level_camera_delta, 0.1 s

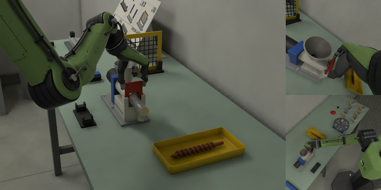R -21 478 1039, -1 100 0, 92 1 38, 36, tips 14 11 124, 15 79 126, 6 45 63, -10 42 56. Camera 615, 1 45 90, 100 -1 0

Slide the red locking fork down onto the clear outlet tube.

R500507500501500501485t501512499i501488499m500500500r500500500
